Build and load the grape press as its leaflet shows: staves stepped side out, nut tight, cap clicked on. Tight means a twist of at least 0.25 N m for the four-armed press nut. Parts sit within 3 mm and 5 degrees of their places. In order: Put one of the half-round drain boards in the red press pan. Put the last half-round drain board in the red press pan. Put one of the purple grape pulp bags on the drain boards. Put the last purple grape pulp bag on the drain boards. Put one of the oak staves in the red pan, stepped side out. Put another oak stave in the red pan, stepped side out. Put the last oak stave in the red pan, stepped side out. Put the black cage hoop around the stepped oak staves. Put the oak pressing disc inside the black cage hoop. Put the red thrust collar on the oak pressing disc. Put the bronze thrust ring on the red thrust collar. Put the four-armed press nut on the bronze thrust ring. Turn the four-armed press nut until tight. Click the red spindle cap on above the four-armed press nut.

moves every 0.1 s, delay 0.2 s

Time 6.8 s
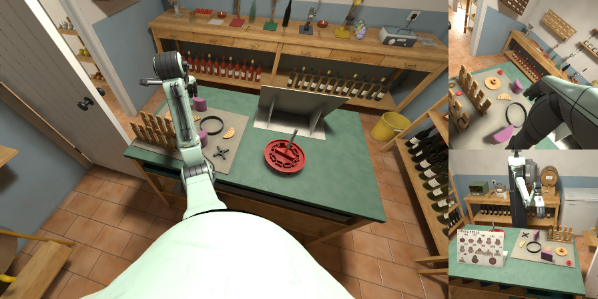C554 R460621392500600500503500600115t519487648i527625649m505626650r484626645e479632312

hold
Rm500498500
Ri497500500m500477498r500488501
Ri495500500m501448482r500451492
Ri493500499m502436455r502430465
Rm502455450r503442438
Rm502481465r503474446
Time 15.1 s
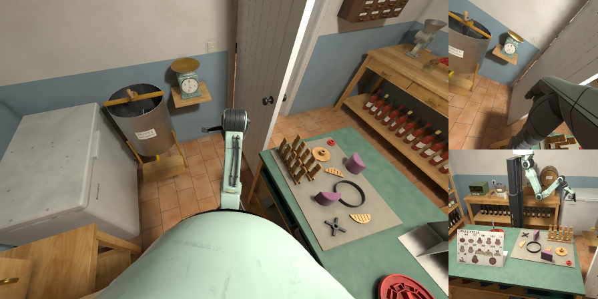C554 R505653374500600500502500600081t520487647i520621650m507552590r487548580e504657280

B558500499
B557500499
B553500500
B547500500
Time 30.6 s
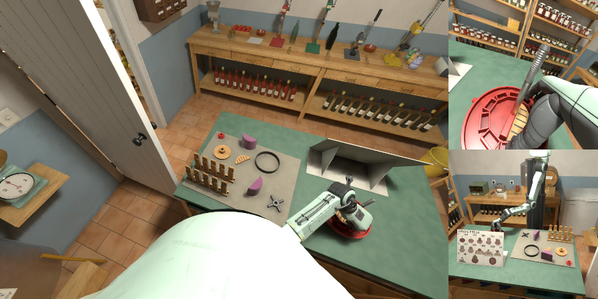C554 R643706302518596521575500434071t519495649i519617650m508553589r487548579e535659261

R499491500
R500496500
R500499500
hold
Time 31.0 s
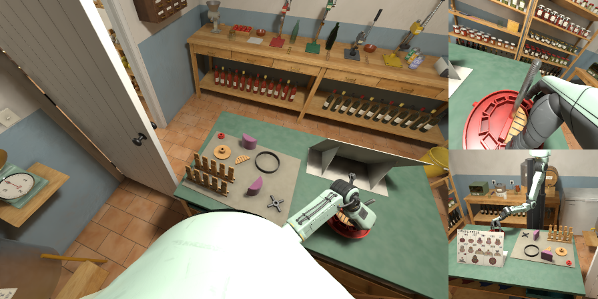C554 R643701302518596521575500434071t519495649i519617650m508553590r487548580e536659261

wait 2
Rt500498500i500502500
Rt500495500i500505499
Rt501493499i501507498
hold
Ri500503499
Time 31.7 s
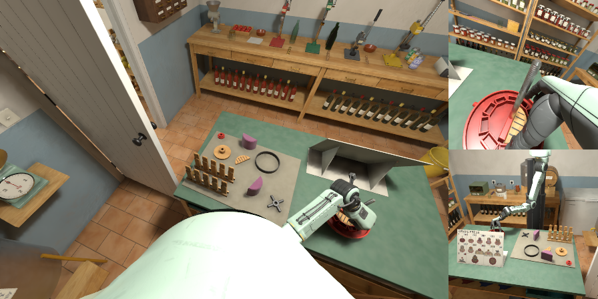C554 R643701302518596521575500434077t519491649i519621650m508553590r487548580e536659261

hold
Rt500499500
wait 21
R493499500499496501500t500503501i500495502
R485499501498491502500t500506501i500490502
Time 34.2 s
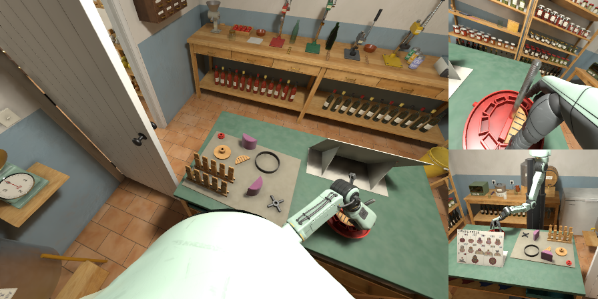C554 R643701302518596521575500434083t520487647i519625648m508553590r487548580e536659261

R474498501497485502500t500509501i500487501
R466496503497480503500t499510500i500488500
R459496506495476503500t499510500i500490500
R457497509494473503500t500510500i500490499
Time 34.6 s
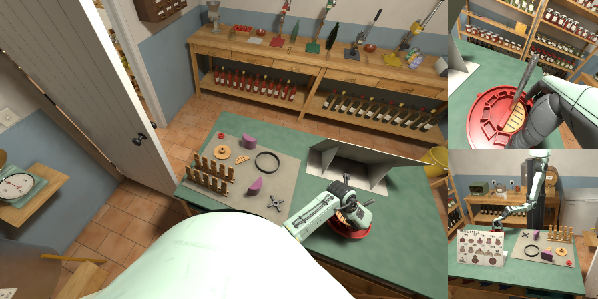C554 R637701302513597520583500444071t520493649i520614650m508553590r487548580e530661258

R457498514494472503500t500510500i500490493
R458498520494472502500t501509497i501490487
R459498527493472501500t500510491i502491484
R461498532493472501500t501511484i501497492
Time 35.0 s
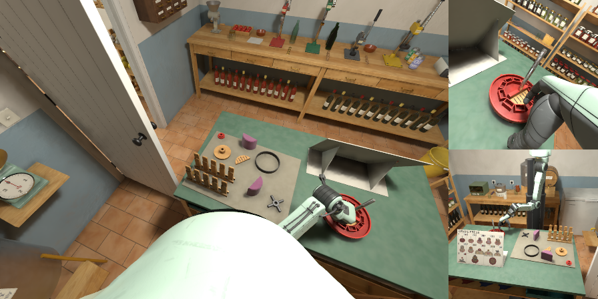C554 R618699306502599514598501480051t520506649i520600648m508553590r487548580e519665251

R463499538494472500500t502509483i501497493
R464500543494473499500t501505490
R465499546494473498500t500501499i500498499
R466499548494472498500t500504500i501496499m500500498r500500498
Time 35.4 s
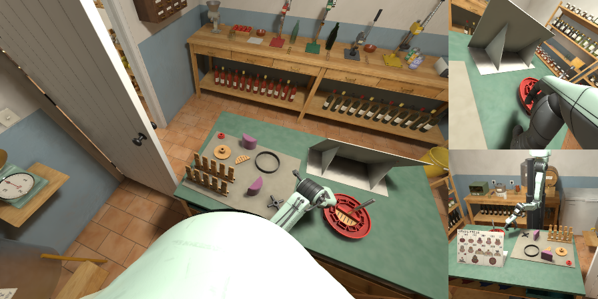C554 R601699319499600503597500522033t521520633i521591633m508553590r487548580e513666250

R466499548495472497500t500501500i500500499m499500500r500501500
R465499547496472497500t500502500i501497498m500500499r500500499
R464499544496472497500t500499498i499502500m500500501r500500501
R464499542496472496500
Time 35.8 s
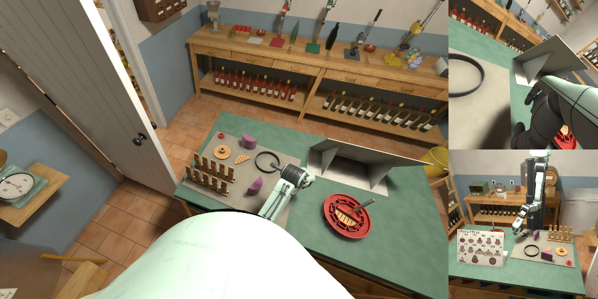C554 R585698339504600493580500560027t522524631i522587630m508553589r487548579e513665254

R463499539497472495500
R462500537498472495500i500501500
R462502533499472495500
R461503530499472494500
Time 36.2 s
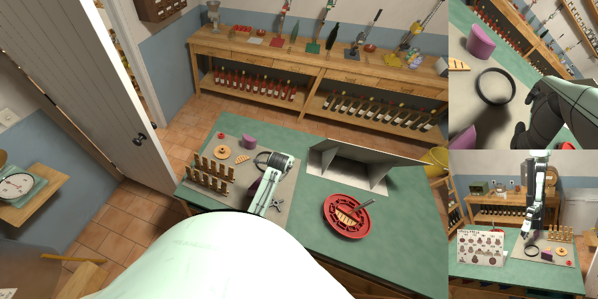C554 R570698357515598490548502588029t521523629i522589630m508553589r487548579e513664261

R460504527500473494500
R459506526501473494500
R459508524502472494500
R459510522503472494500
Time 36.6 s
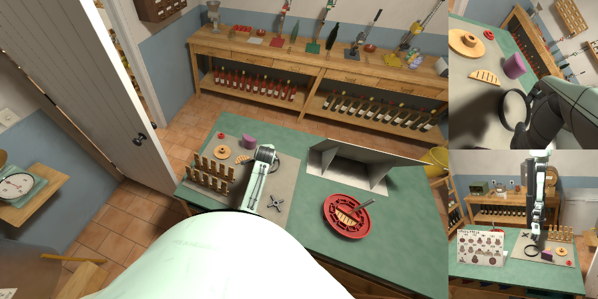C554 R553699371528596496508502600029t522523629i522590630m508553589r487548580e511664264

R460512521504473495500
R461515520504473495500
R466518517504477496500
R473521513503482497500
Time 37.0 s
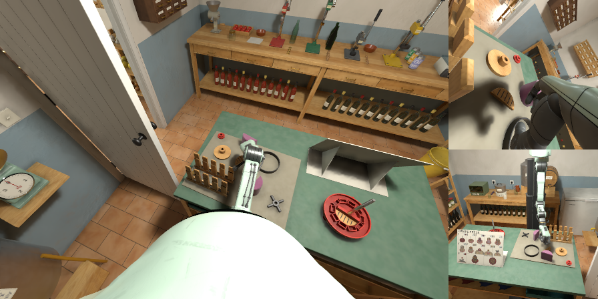C554 R536704381536593513467500594029t522523629i522590630m508553589r487548580e508663265

R484520507502489499500
R494516503
R499510500501499501500
hold
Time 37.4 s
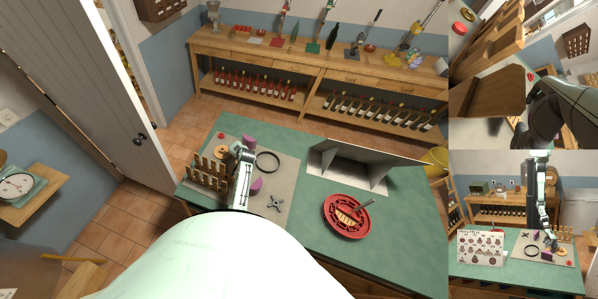C554 R524712387536590526442499582029t522523629i522590630m508553589r487548580e507663266

hold
hold
hold
hold
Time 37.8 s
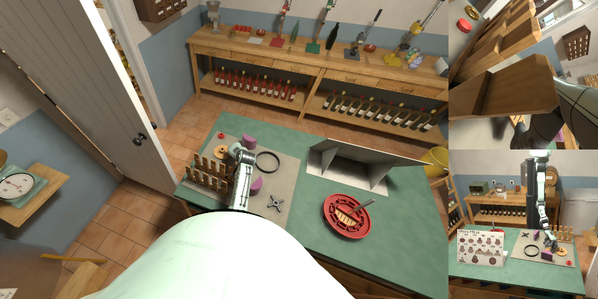C554 R524714387535590527442498581029t522523629i522590630m508553589r487548580e507663266

hold
R500507499
R500514499
R500516499
R500513500
R499508500
